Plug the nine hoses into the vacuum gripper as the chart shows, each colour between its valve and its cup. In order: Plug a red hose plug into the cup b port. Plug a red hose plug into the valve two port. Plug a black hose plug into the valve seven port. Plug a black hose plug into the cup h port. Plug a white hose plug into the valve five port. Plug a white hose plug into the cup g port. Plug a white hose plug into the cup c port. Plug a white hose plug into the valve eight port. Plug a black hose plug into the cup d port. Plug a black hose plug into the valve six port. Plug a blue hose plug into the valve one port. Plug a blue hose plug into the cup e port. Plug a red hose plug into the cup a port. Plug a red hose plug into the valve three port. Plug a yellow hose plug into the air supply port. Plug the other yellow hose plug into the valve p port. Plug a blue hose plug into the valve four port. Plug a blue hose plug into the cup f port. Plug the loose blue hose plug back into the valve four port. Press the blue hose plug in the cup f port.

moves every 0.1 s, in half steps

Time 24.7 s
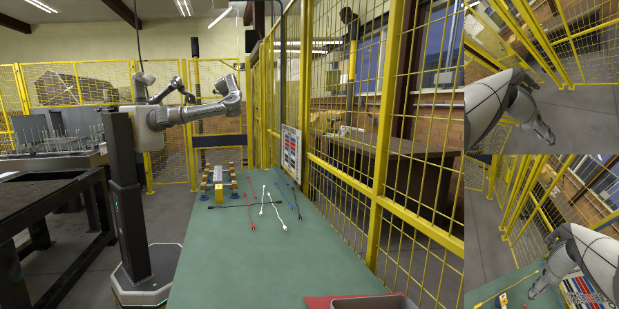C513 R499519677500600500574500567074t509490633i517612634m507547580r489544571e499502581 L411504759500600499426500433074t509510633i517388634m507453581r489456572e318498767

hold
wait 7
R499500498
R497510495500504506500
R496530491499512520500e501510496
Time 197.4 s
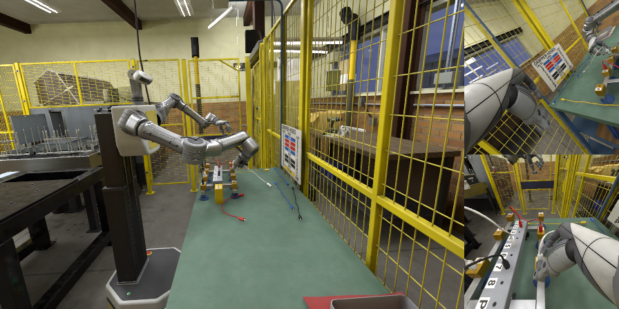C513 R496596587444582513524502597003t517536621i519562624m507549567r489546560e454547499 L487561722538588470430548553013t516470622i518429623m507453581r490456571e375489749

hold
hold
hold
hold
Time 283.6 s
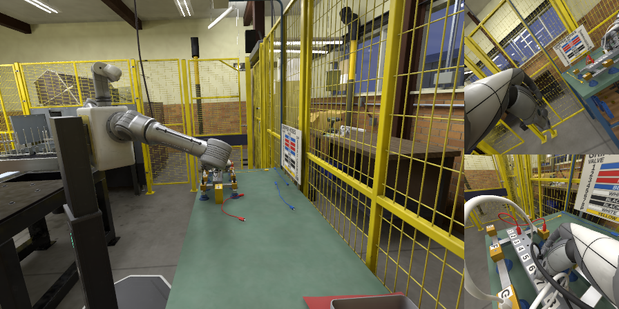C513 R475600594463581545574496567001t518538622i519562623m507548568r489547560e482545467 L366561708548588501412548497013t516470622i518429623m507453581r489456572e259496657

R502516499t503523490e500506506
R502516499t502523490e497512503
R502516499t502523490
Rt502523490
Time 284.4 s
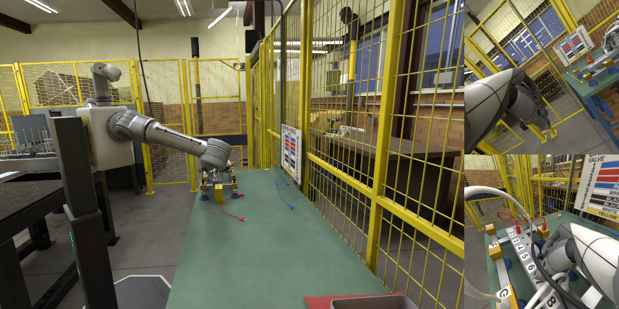C513 R475602594463581545574496567001t518537622i519561622m507548568r489547560e482546467 L366561708548588501412548497013t516470622i518429623m507453581r489456572e259497657

Rt503523490
R500512498t503523490
R500514498t503523490
R500516498t503523491
R500516498t503523491
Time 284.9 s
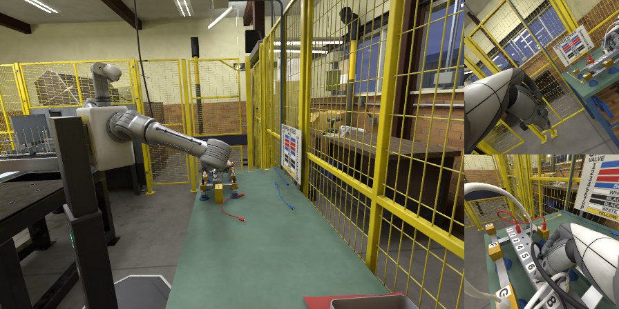C513 R475602594463581545574496567001t518537622i519561622m507548568r489547560e482546467 L366561708548588501412548497013t516470622i518429623m507453581r489456572e259497657

Rt503523491
Rt502523490
Rt502523490
Rt502523491
Rt502523491i504481490
R500510498t501516494i502487493m500500503r500499502
R500508498t500503499i500499499m500498507r500497507
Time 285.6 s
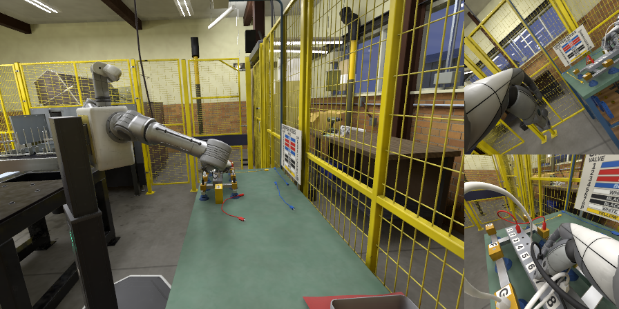C513 R475602594463581545574496567001t518537622i519561622m507548569r489547561e482546467 L366561708548588501412548497013t516470622i518429623m507453581r489456572e259497657

R500506498t499494500i499508501m500499507r500498507
R503502497t499493501i499510502m500500505r500499507
R507488489t499493501i499509502m500500502r500499507
R513470481t499495500i499503500m500500505r500499506
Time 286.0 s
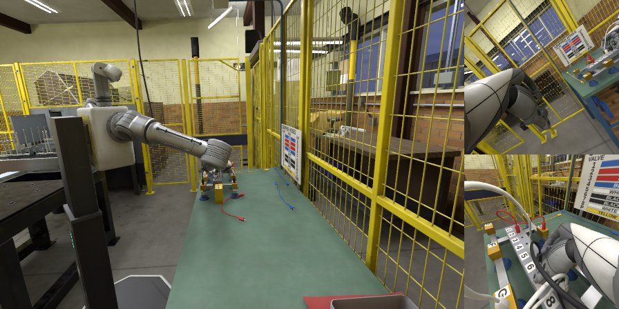C513 R475602594463581545574496567011t517532622i518570624m507547576r489544569e482545467 L366561708548588501412548497013t516470622i518429623m507453581r489456572e259496657

R516462477r500500504
R516462477t500497500i500501500
R518466478t499495500i499505500
R516470479t498491500i499508500r499500500
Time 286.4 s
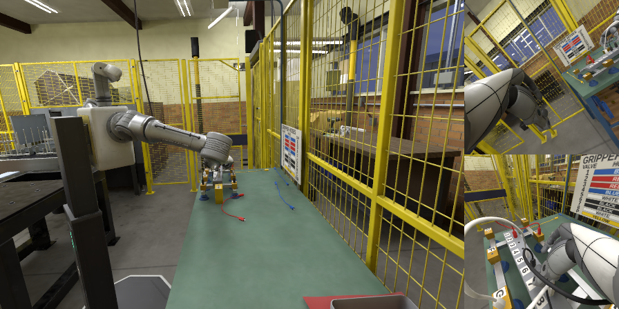C513 R479595590463581545574496567018t516526623i517574624m507547580r489544574e482538463 L366561708548588501412548497013t516470622i518429623m507453581r489456572e259496657

R515472481t498487499i499509500r499500499
R513474481t497485503i499510504r500500498
R511474480t496481506i500508506
R511472482t496484507i500507508r501500498
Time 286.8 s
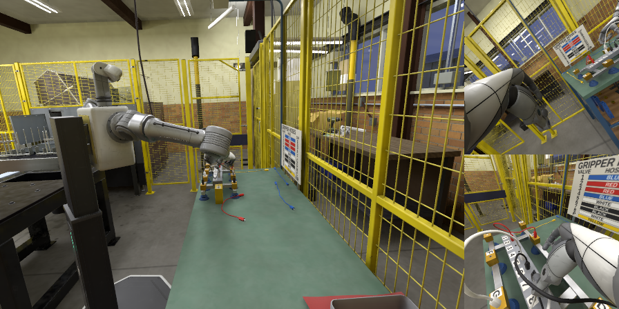C513 R481590587463581545574496567039t513511625i516585627m507547580r489544573e482532459 L366561708548588501412548497013t516470622i518429623m507453581r489456572e259496657

R513468481t498489504i500507507r500500499
R516464479t500501503
R519456474t501508502
R520446470t501508502
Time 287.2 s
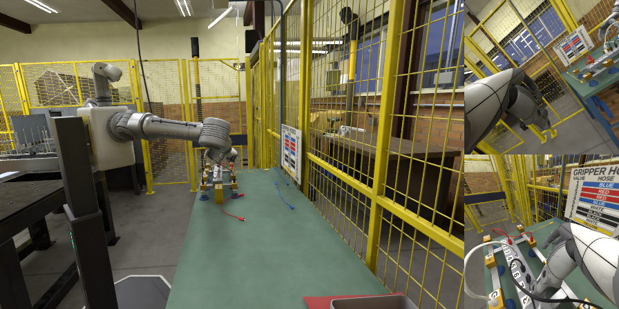C513 R485582583463581546574496567051t511503632i516594635m507547580r489544572e482523455 L366561708548588501412548497013t516470622i518429623m507453581r489456572e259496657

R522430469t501505501e490418481
R520416470t501505498i500499498e488410481
R513408481t502508493i500495494
R504414491t502510491i500492492
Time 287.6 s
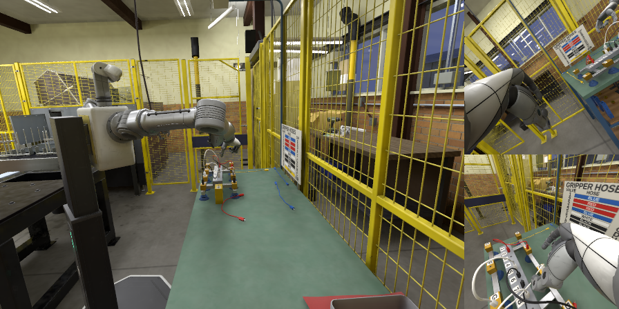C513 R489568577463581546574496567043t512510631i516592633m507547580r489544572e479507451 L366561708548588501412548497013t516470622i518429623m507453581r489456572e259496657

R500444498t502510492i500491491
R499478498t502510496i501491495
Ri501491498
hold
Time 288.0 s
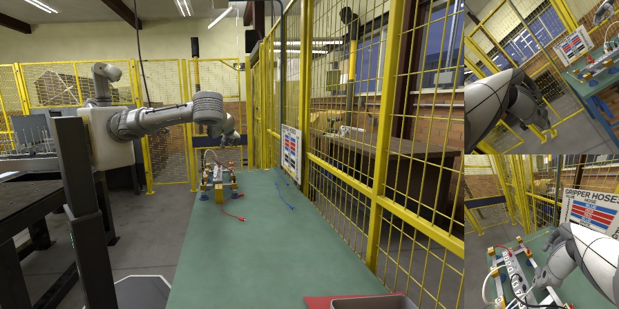C513 R489559577463581545574496567022t515524622i517578624m507547580r489544572e478502450 L366561708548588501412548497013t516470622i518429623m507453581r489456572e259496657

Rt500502500i500495500
Rt501503500i501495500
Rt501505500
hold
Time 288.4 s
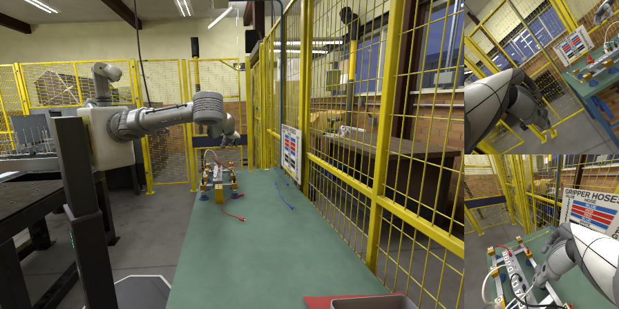C513 R489559577463581545574496567015t516528622i518572624m507547580r489544572e478502450 L366561708548588501412548497013t516470622i518429623m507453581r489456572e259496657

Rt500503499i500496498m500500499r500500499 B503502500
Rt500501500i499500500m499500500r500500499 B513506500
Ri500501500r500499500 B526512501
Rr500500501 B537518501
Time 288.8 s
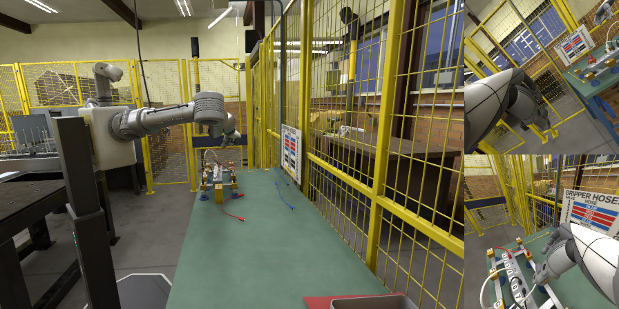C513 R491558581463581546574496567012t516530622i518571623m506547580r489543571e481502456 L368560712548588502412548497013t516470622i518429623m507453581r489456572e261497663

B544521501
B547522501
B543520501
B534517501
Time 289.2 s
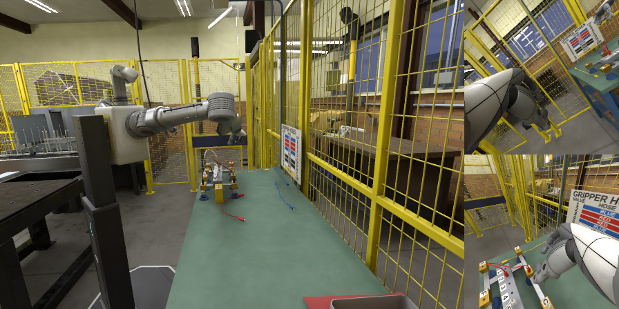C513 R500559603462581545574497567013t516530622i518571623m506547580r489544572e489502475 L376562734548588501412548496013t516470622i518429623m507453581r489456572e268497681

B522511500
hold
hold
hold
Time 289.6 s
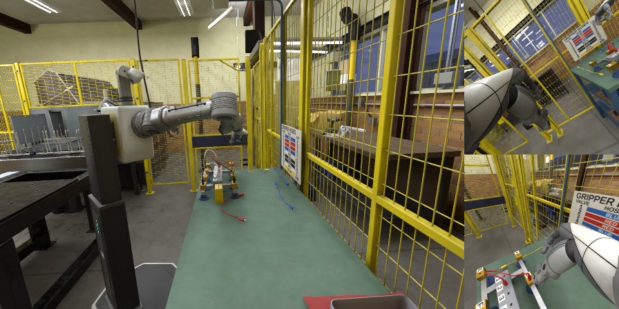C513 R501559608463581545574496567013t516530622i518571623m506547580r489544572e490501480 L377561738548588501412548496013t516470622i518429623m507453581r489456572e270496686

hold
hold
hold
hold
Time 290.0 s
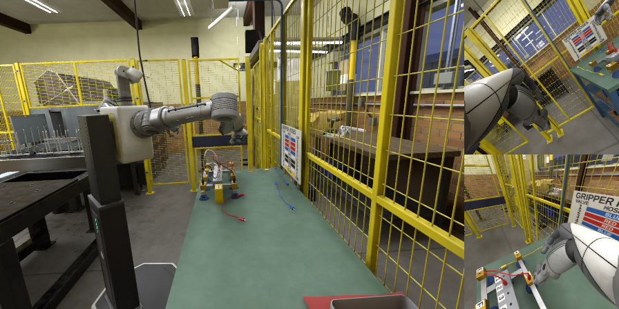C513 R501559608462581545574497567013t516530622i518571623m506547580r489544572e491502480 L378561738548588501412548496013t516470622i518429623m507453581r489456572e270497687

hold
hold
hold
hold
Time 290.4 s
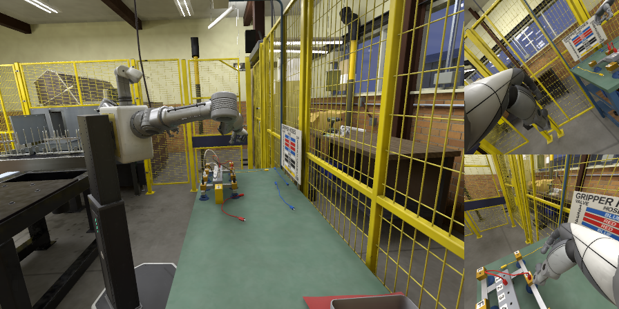C513 R501559607463581545574496567013t516530622i518571623m506547580r489544572e491502480 L377561738548588502412548496013t516470622i518429623m507453581r489456572e270496687

R507506498499502498500
R530522487490506491500
R568552470478512480500
R610582448464518470500e513538516
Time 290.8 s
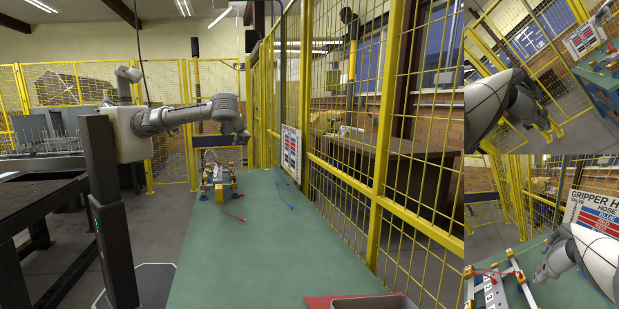C513 R508564605470587540576496564013t516530622i518571623m506547580r489544572e491503481 L377561738548588502412548496013t516470622i518429623m507453581r489456572e270496687

R646610420450526460500e516558519
R668624382437532455500e514568518
R672626344425536454500e512574519
R656618309416540456500e506584516
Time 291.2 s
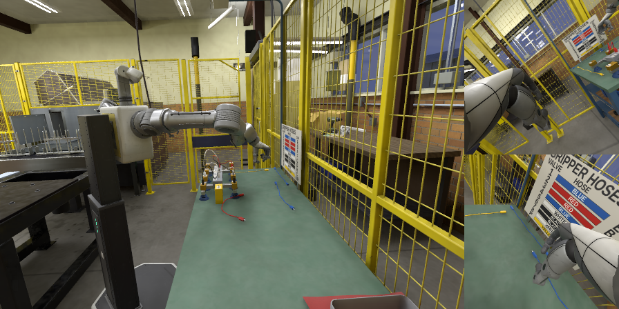C513 R543590581502600502587497549013t516530622i518571623m506547580r489544572e494516484 L378561738548588502412548496013t516470622i518429623m507453581r489456572e270497687

R629598287411542459500e502588515
R593576280409542467500e497586512
R557554294414540474500e494582509
R529530324426536481500e490570506
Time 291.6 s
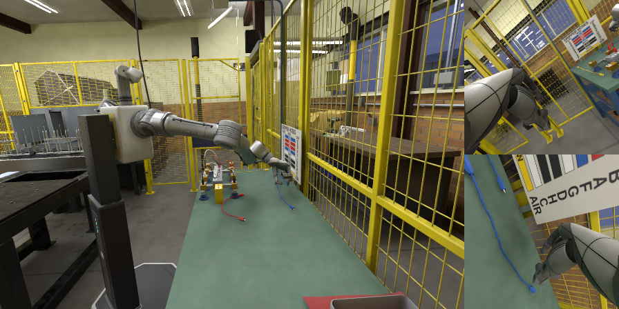C513 R565606535515580442597498523013t516530622i518571623m506547580r489544572e493531485 L378561738548588502412548496013t516470622i518429623m507453581r489456572e270496687

R506516363441528487500e492556506
R497506408459520492500e494540507
R495502453476510496500e498524508
R498498485490504498500e500514508
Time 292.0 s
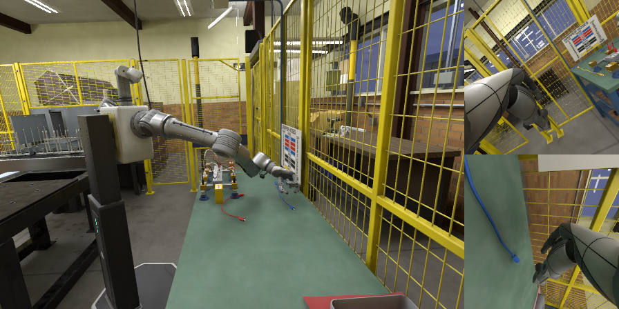C513 R566607514509559420600497509013t516530622i518571623m506547580r489544572e491539485 L378561738548588502412548496013t516470622i518429623m507453581r489456572e270496687

hold
hold
hold
R497518489500492500500
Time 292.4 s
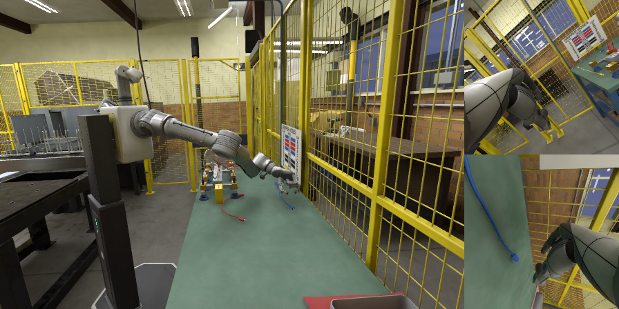C513 R566607514509557418600497509013t516530622i518571623m506547580r489544572e491540485 L378561738548588502412548496013t516470622i518429623m507453581r489456572e270496687

R497538481500482500500
R496552476500476500500
R496556476502478500500
R497554481502484500500
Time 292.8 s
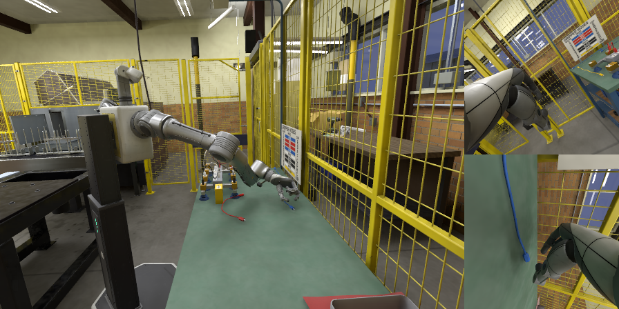C513 R566617510520557420597497522013t516530622i518571623m506547580r489544572e488542480 L378561738548588502412548496013t516470622i518429623m507453581r489456572e270496687

R499548487500490498500
R500538494
R499526498
R499512498
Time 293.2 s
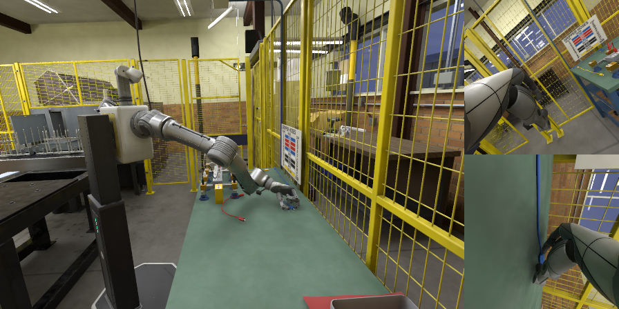C513 R566625508524557421596496527013t516530622i518571623m506547580r489544572e487546481 L378561738548588502412548496013t516470622i518429623m507453581r489456572e270496687

Rt500501500i499499500
Rt501504500i500496500
Ri500495500
Ri501495500
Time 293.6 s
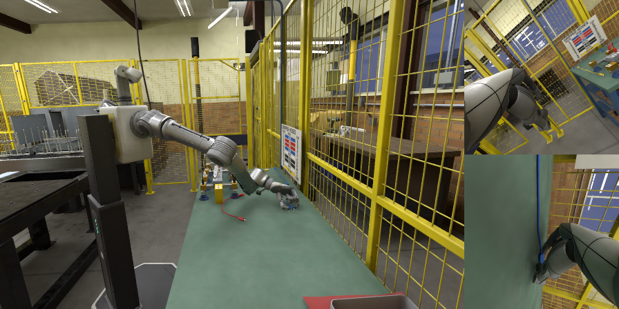C513 R566625508524557421596496527011t516531622i518569624m506547580r489544572e487546481 L377561738548588502412548496013t516470622i518429623m507453581r489456572e271496687

Ri501495500
Rt501504500i501495500
Rt501504500i501494499
Rt501504500i501494499
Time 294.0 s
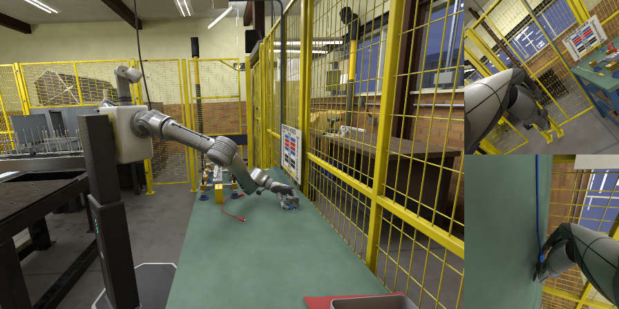C513 R566625508524557421596496527007t517533622i518567624m506547580r489544572e487546481 L377561738548588502412548496013t516470622i518429623m507453581r489456572e270497687

Rt501504500i501494499
Rt501505500i501494499
Ri501493499
Rt501505500
